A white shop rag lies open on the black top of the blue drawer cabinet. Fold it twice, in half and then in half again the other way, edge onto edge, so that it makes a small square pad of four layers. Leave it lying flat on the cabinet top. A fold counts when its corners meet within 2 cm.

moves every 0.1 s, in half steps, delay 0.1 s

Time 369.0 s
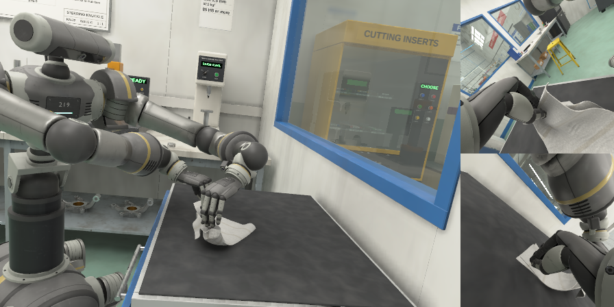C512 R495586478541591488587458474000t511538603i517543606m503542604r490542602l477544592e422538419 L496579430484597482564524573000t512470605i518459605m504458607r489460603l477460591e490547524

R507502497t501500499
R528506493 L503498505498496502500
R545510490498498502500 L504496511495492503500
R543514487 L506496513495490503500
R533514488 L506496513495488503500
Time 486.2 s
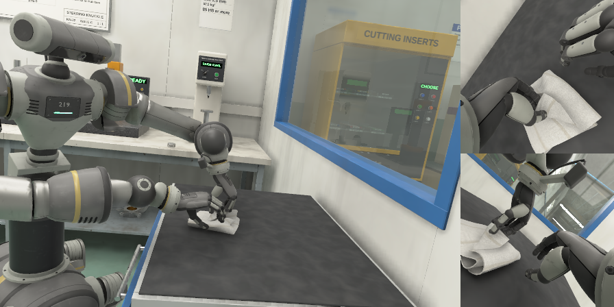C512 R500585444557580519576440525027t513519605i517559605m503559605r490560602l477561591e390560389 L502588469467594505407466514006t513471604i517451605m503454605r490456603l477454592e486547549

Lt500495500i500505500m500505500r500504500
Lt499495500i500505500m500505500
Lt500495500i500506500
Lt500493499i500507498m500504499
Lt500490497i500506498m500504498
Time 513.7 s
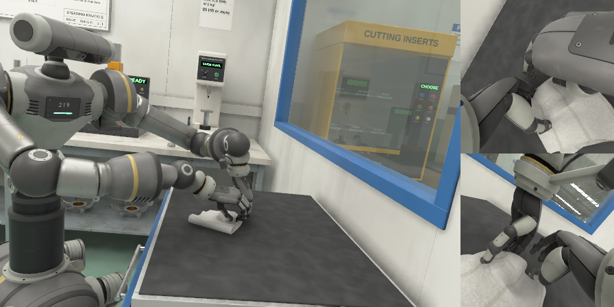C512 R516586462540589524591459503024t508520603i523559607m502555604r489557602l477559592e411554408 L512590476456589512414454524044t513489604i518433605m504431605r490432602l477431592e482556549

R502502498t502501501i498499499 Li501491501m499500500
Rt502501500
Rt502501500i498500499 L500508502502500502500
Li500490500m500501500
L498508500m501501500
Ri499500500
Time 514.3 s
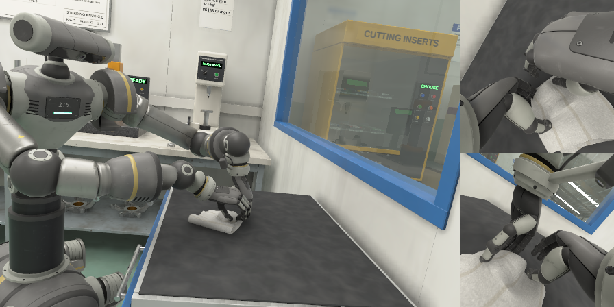C512 R516586462540589524591459503024t511521604i519557605m503557605r489557602l477559592e411554408 L512590476456589512414454524044t513489604i518433606m503432605r490432602l477431592e482556549

R502506500t501501500
R502514500t502501501i499499500 L500508502
R502518502502500500500
R502516502 Li501491499
R500512500
R500508498 L500506502
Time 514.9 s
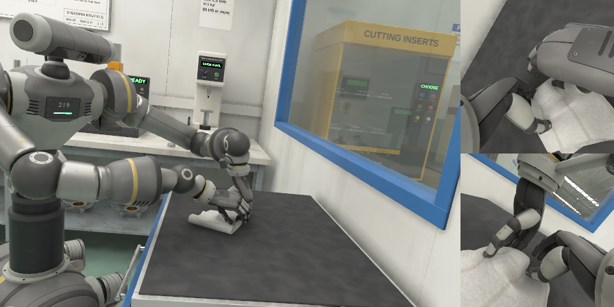C512 R516589462540589524591459503023t513522605i518557605m503557605r489557602l477559592e411555409 L512590476456589512415454524044t513489604i518432606m504432605r490432602l477431592e482556549

R499504494 L500506500
R497502491
R496502487 Li500492500
R496502487
R496500487
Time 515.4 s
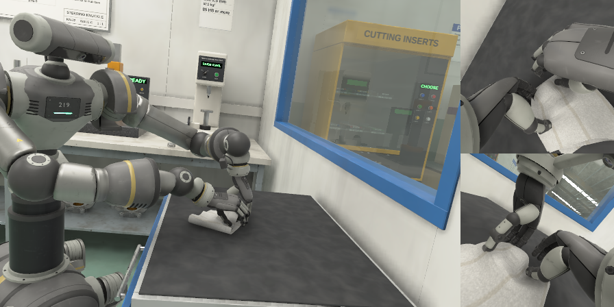C512 R516590461540589524591459503022t513522605i518557605m503557605r489557602l477559592e410556408 L512590476456589513415454524045t513489604i518431605m504432605r490432602l477431592e482556549

R496500487 L500508502
R496502487 Li500493500
R498502489t499499499
R499502492
hold
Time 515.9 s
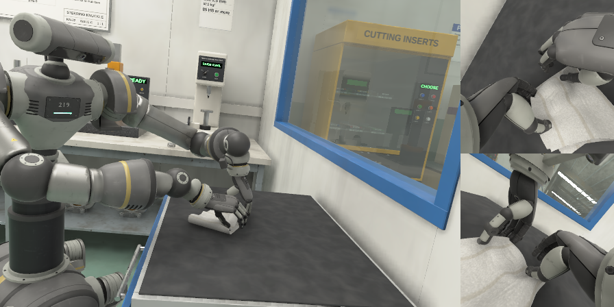C512 R514590458540589525591459503021t514523605i518557605m503557605r489557602l477559592e409555405 L512590476456589512415454524045t513489604i518431605m504432605r490432602l477431592e482556549

Rt498498500
Li500494501
Rt498498501
hold
hold
Rt500501500
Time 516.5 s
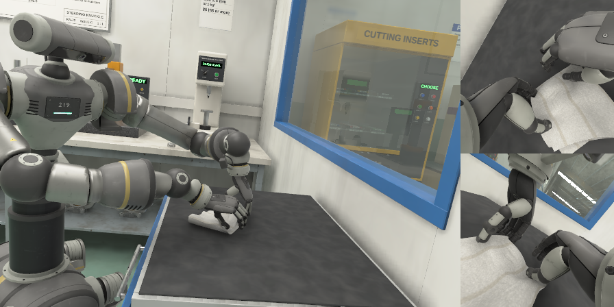C512 R514590457540589524591459503023t512521605i518557605m503557605r489557602l477559592e408555405 L512590476456589512415454524044t513489604i518432606m504432605r490432602l477431592e482556549

R500496500t501501500
R500486500
R498476498498500500500t500498500i500502500m500502500r500502500l500502500 Li500494499
R495470495t500498500
R483470491t500497500i500503500m500502500r500503500l500503500
R465476492t500497500i500503500m500503500r500503500l500503500 Li499494500
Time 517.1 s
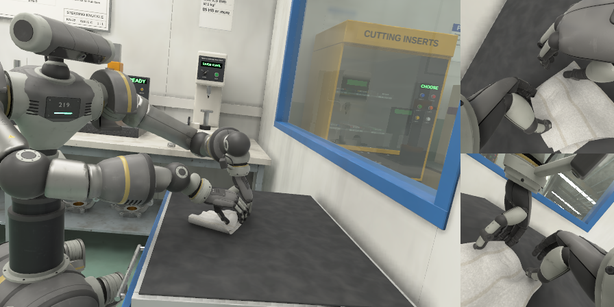C512 R513586456540589524591458503025t512521605i518558605m503559605r489558602l477560592e408553403 L512590476456589512415454524044t513489604i518432605m504432605r490432602l477431592e482556549

R447484499
R439494513496498499500
R440500530492496499500
R452504544490494500500 L500508502
R467506547490494500500 Li500495501
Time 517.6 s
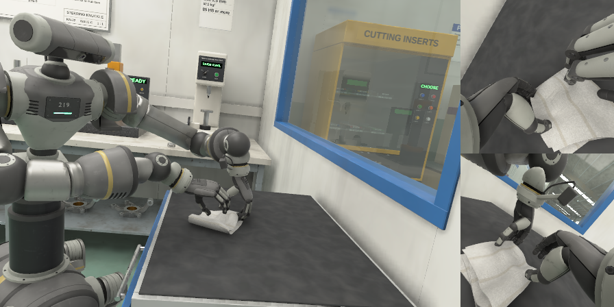C512 R499582459540589521590458506031t512518605i518561605m503561605r489561602l476563592e401555396 L512590476456589512415454524044t513489604i517432605m504432605r490432602l477431592e482556549

R482510542492496499500
R494512532494496499500
R501510516496498499500
hold
hold
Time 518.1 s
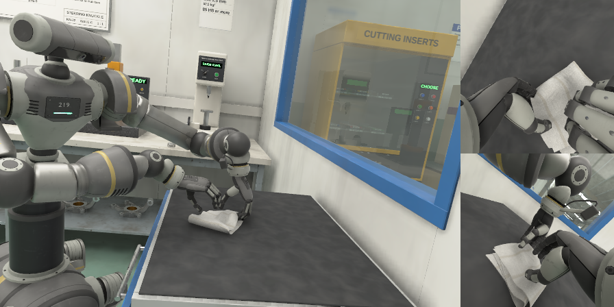C512 R495584468540590517590458512031t512518605i518561605m503561605r489561602l476563592e403557399 L512590476456589512415454524044t513489604i517433605m504432605r490432602l477431592e482556549

L498508502
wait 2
R499510496
R497520491 Li501494500
R497524493
R498520498
R500514498500500502500
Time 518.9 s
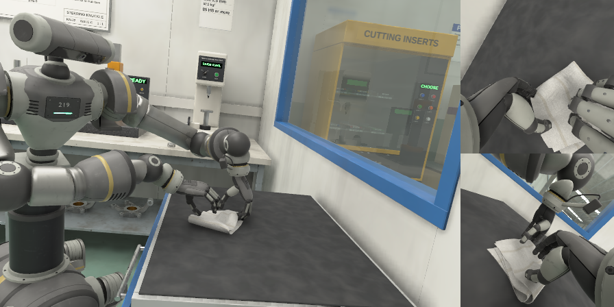C512 R494587467540590517590458512031t512518605i518561605m503561605r489561602l476563592e401559398 L512590476456589512414454524044t513489604i518432605m504432605r490432602l477431592e482556549

R499508494
R495504493 Li500494500
R494504491t500499500
R494504491
R494502491t500498500
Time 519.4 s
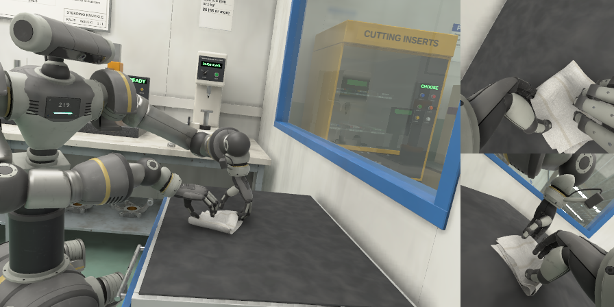C512 R493589465540590516590458512030t513519604i518561605m503561605r489561602l476563592e400560398 L512590476456589512414454524044t513489604i518432605m504432605r490432602l477431592e482556549

R492500490
R494500491
R497502495
hold
Rt499498500
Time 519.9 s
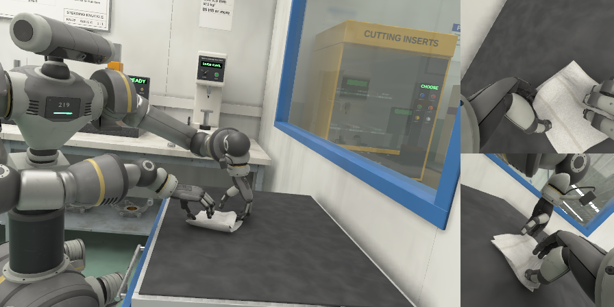C512 R491589463540590516590458512031t513518604i518561605m503561605r489561602l476563592e398560396 L512590476456589512414454524044t513489604i518432605m504432605r490432602l477431592e482556549

hold
Rt499500500
Rt500501500
L500500500500500500500
L500500500502500502500
L500500502
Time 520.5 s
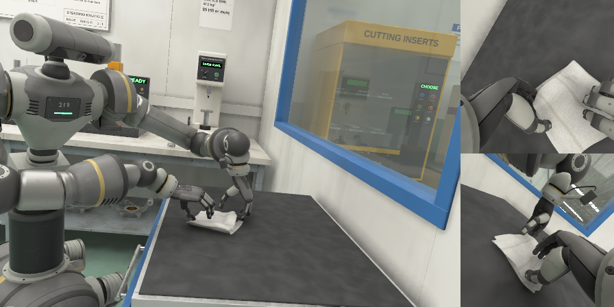C512 R491590463540590517590458512031t512517604i518561605m503561605r489561602l476563592e398560396 L512590476456589512414454524045t513489604i518430605m504432605r490432602l477431592e482556549

L500498500501500504500i500497500
R500500500 L504492499i500498500
L511490496
L515490495i500503500
L518492493i500504500
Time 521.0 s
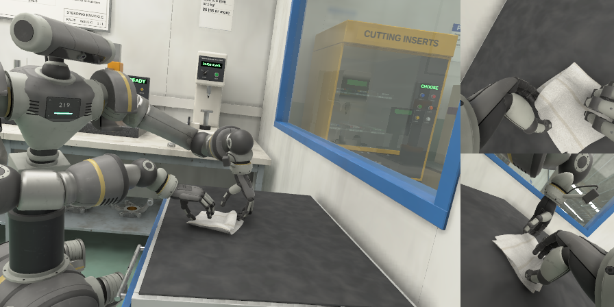C512 R491589463540590517590458512031t512518604i518561605m503561605r489561602l476563592e398560396 L514588476454588513415452524046t513489604i518428605m504432605r490432602l477431592e483556548

L522494492i500504500
L526494490
L528494491
L532490490
L534490490
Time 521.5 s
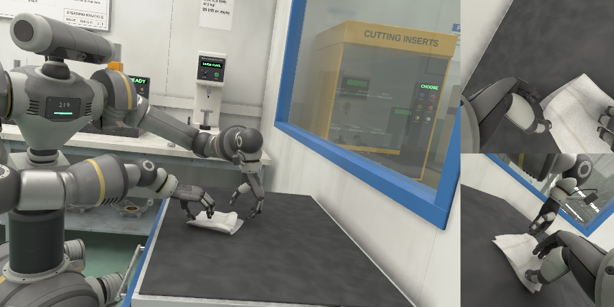C512 R491589463540590516590458512031t512518604i518561605m503561605r489561602l476563592e398560396 L520586474454588513415452524044t513489604i518432605m504432605r490432602l477431592e485555543

L534490490
L530490493
L519492495
L508496499
hold
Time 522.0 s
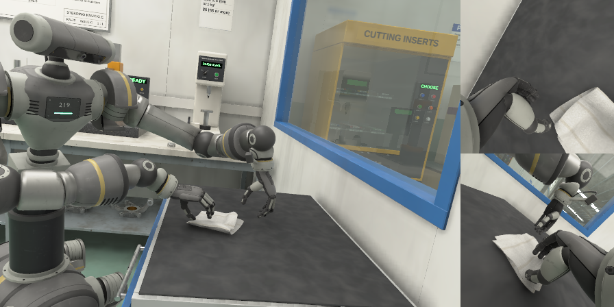C512 R491589463540590516590458512031t512518604i518561605m503561605r489561602l476563592e398560396 L528583472454588513416452524044t513489604i518432605m504432605r490432602l477431592e487553537

hold
L500500498500502498500
L503500494493512495500
L506500491483522491500
R500500500 L507500493481526491500
L507500497482528489500
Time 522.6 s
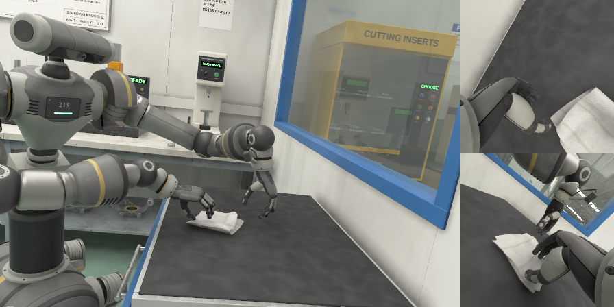C512 R491589463540590517590458512031t512518604i518561605m503561605r489561602l476563592e398560396 L529583470458590512416457534044t513489604i518432605m504432605r490432602l477431592e487554539

L505502497480528488500
L504502499480528488500
L505500497480528488500
L505502497480528488500
L505502497481528491500
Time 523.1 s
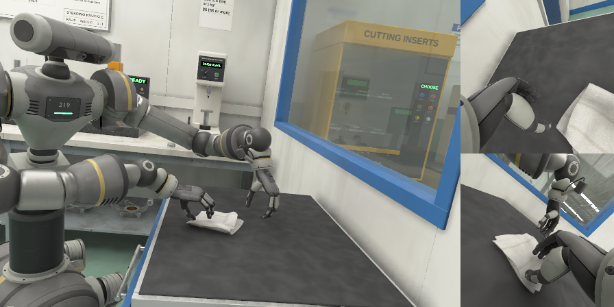C512 R491589463540590517590458512031t512518604i518561605m503561605r489561602l476563592e398560395 L530583469471596504426475562044t513489604i518432605m504432605r490432602l477431592e484555546

L506502499481526491500
L506504499480526488500
L504504499480528488500
L504504499482528489500
L504504499482528489500
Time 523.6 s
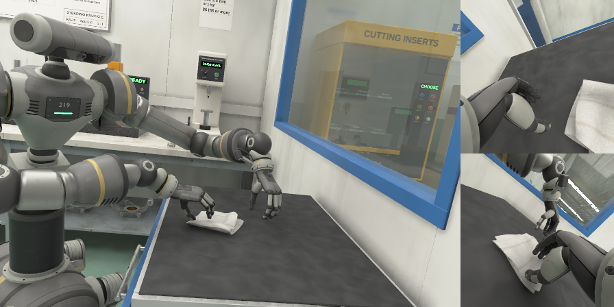C512 R491589463540590517590458512031t512518604i518561605m503561605r489561602l476563592e398560395 L532584468481598492443495582044t513489604i518432605m504432605r490432602l477431592e481556552

L500504500479528490500
L498506500479526490500
L498506500480526488500
L500506500482528489500
L500506502482528489500
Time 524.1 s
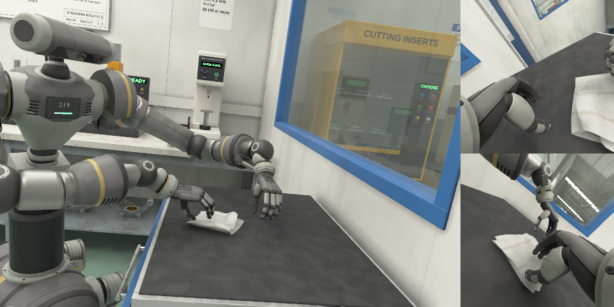C512 R491589463540590517590458512031t512518604i518561605m503561605r489561602l476563592e398560396 L533585468487597478467517593044t513489604i518432605m504432605r490432602l477431592e478560554

L500506502482528489500
L498506500480528488500e496514489
L498506500480528488500
L500506502482528489500
L500508500482528489500
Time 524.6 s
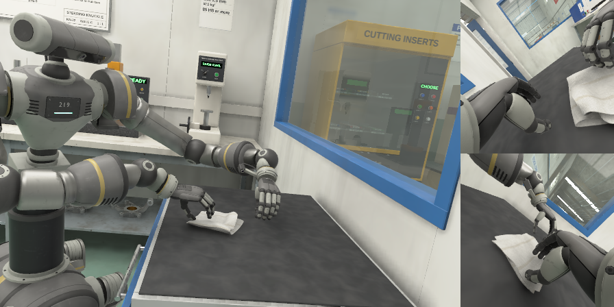C512 R491589463540590516590458512031t512518604i518561605m503561605r489561602l476563592e398559396 L532587468490592462498538592044t513489604i518432605m504432605r490432602l477431592e477565550

L500508500480528488500
L500508500481526491500
L500504500489516494500
hold
hold
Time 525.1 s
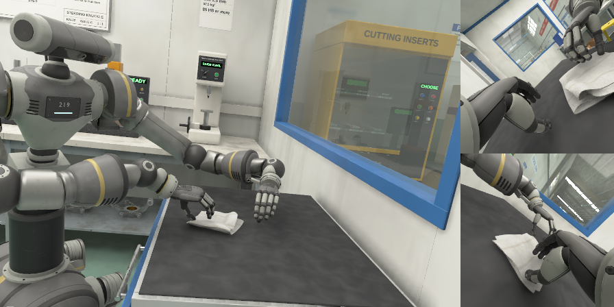C512 R491589463540590517590458512031t512518604i518561605m503561605r489561602l476563592e398560396 L532588467488586451520550584044t513489604i518432605m504432605r490432602l477431592e477568545

L494494513498500500500
L485488526496502501500
L474488534491504503500
L461494534489504504500
L454500530489502504500
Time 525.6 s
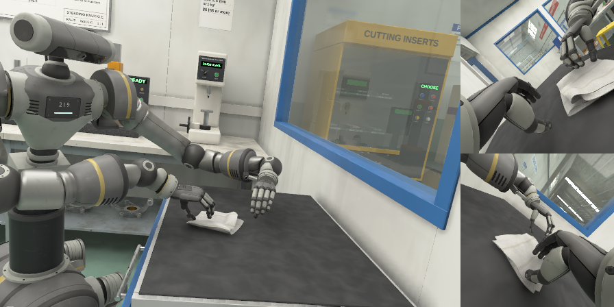C512 R491589463540590517590458512031t512518604i518561605m503561605r489561602l476563592e398559396 L529586472487585448521553582044t513489604i518432605m504432605r490432602l477431592e475568550

L451502524491502503500
L459502515491502503500e473508536
L470504507
L484504499
L492502497498502500500
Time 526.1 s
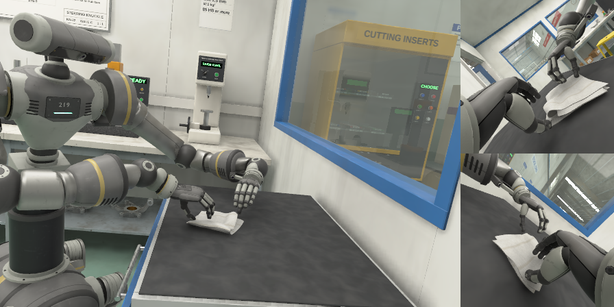C512 R491589463540590517590458512031t512518604i518561605m503561605r489561602l476563592e398560396 L518586477484580442521560577044t513489604i518432605m504432605r490432602l477431592e467571560

hold
hold
hold
hold
L495502493500498502500
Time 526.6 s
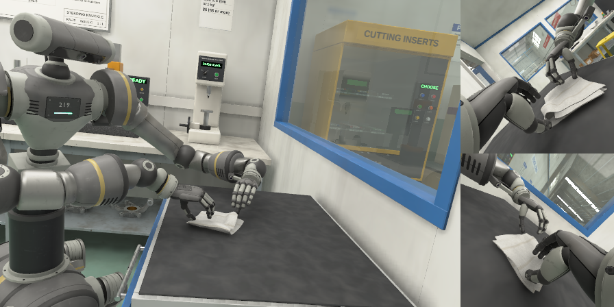C512 R491589463540590517590458512031t512518604i518561605m503561605r489561602l476563592e398560396 L517586477484579441522561576044t513489604i518432605m504432605r490432602l477431592e466572560

L490504488
L490504486
L492502486
L494502489
L497500491
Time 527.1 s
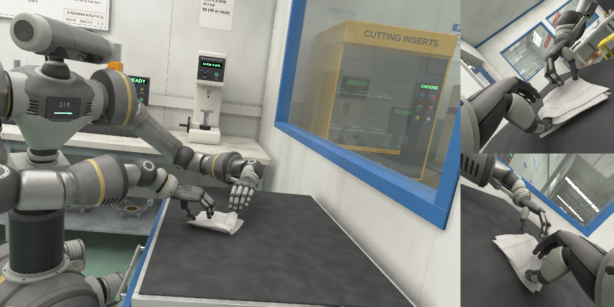C512 R491589463540590517590458512031t512518604i518561605m503561605r489561602l476563592e398560396 L515587473484579441520561576044t513489604i518432605m504432605r490432602l477431592e466573560

L501498494
L505498495
L509500495
L511498498
L511498498
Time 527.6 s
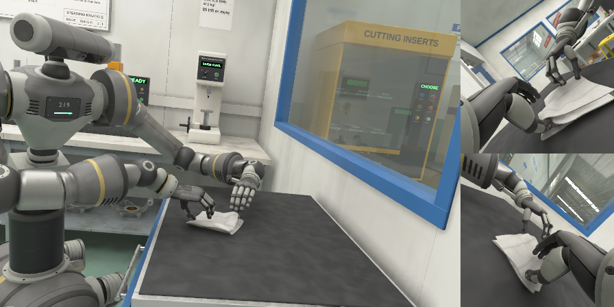C512 R491589463540590517590458512031t512518604i518561605m503561605r489561602l476563592e398560396 L516587472484579441520561576044t513489604i518432605m504432605r490432602l477431592e467573558

L511498498
L509498497
L507498497
L504500499
hold
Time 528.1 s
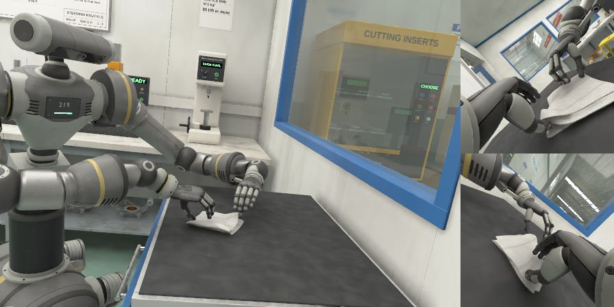C512 R491589463540590517590458512031t512518604i518561605m503561605r489561602l476563592e398560396 L518586471484579441520561576044t513489604i518432605m504432605r490432602l477431592e468573556

hold
hold
L503500505498500500500
L506500509
L508500512
L508498512
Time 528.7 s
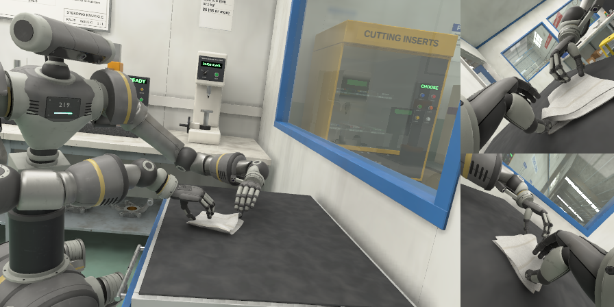C512 R491589463540590517590458512031t512518604i518561605m503561605r489561602l476563592e398560396 L519587473484579440520562576044t513489604i518432605m504432605r490432602l477431592e468573556

L512498514
L517496517
L526494515
L533490510
L539488499
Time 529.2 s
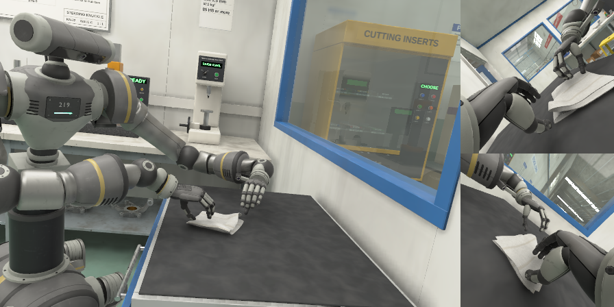C512 R491589463540590517590458512031t512518604i518561605m503561605r489561602l476563592e398560396 L524585477484578440520562576044t513489604i518432605m504432605r490432602l477431592e470571555

L541488489
L533488484
L525490484
L514494490
hold
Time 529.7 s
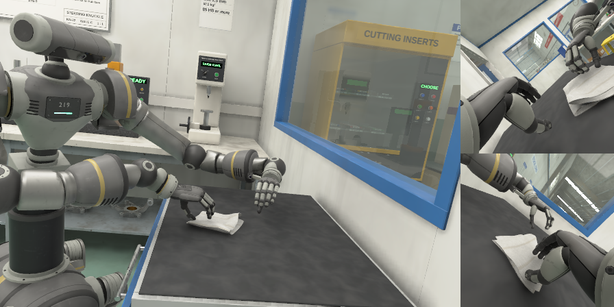C512 R491589463540590517590458512031t512518604i518561605m503561605r489561602l476563592e398560396 L533582474484578440521562576044t513489604i518432605m504432605r490432602l477431592e476568547

hold
L482496489
L461492479
L445492476500500498500e478512533
L441492477e478510535
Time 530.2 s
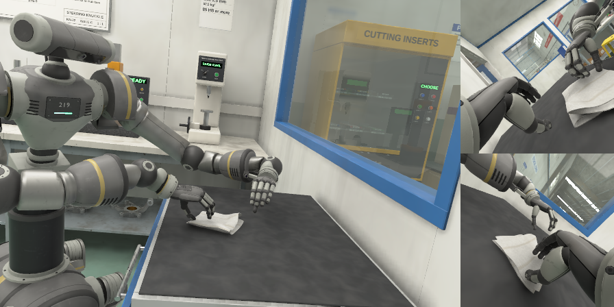C512 R491589463540590517590458512031t512518604i518561605m503561605r489561602l476563592e398560396 L528581470484579440521562576044t513489604i518432605m504432605r490432602l477431592e475569548

L446500482e479512527
L460508487
L477512494
L490516498
L498518502
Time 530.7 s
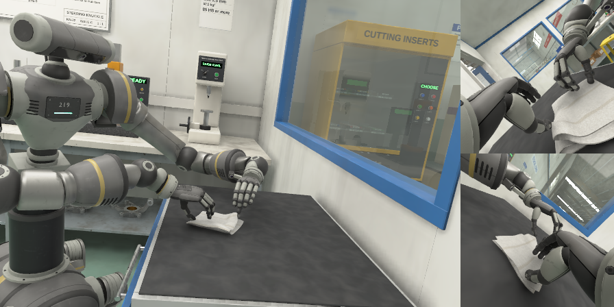C512 R491589463540590517590458512031t512518604i518561605m503561605r489561602l476563592e398560396 L517582467484579441521561576044t513489604i518432605m504432605r490432602l477431592e469572555

L502518502
L502516502
L502516502
L504514503
L502512502
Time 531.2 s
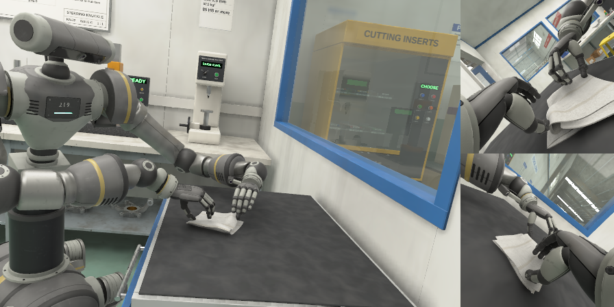C512 R491589463540590517590458512031t512518604i518561605m503561605r489561602l476563592e398560396 L517587467484579441521562576044t513489604i518432605m504432605r490432602l477431592e468574554

L502508500
L502506500
hold
hold
L500494500
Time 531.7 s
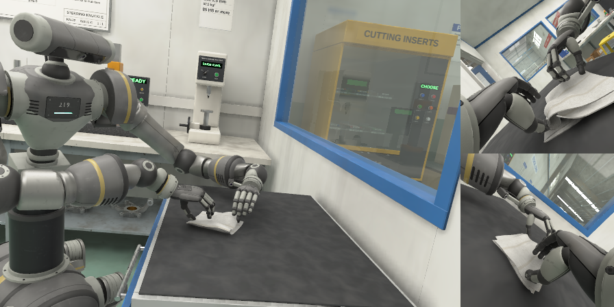C512 R491589463540590517590458512031t512518604i518561605m503561605r489561602l476563592e398560396 L517589468484579440521562576044t513489604i518432605m504432605r490432602l477431592e468575554

L500488500
L500480500
L502476500
L510474502
L518474503
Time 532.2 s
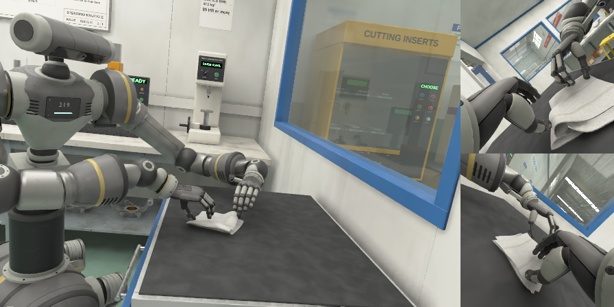C512 R491589463540590517590458512031t512518604i518561605m503561605r489561602l476563592e398560396 L518584468484579441521562576044t513489604i518432605m504432605r490432602l477431592e469573554

L535482510
L552490517
L557498520
L552504517
L533506510
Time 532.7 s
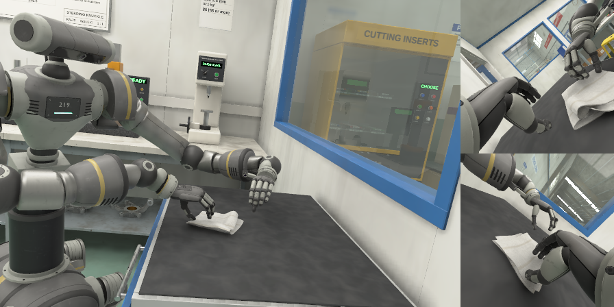C512 R491589463540590517590458512031t512518604i518561605m503561605r489561602l476563592e398560396 L531581472484579440521562576044t513489604i518432605m504432605r490432602l477431592e476568547

hold
hold
hold
L486506510502500500500
L469512517e481506537
L454514520e471510550
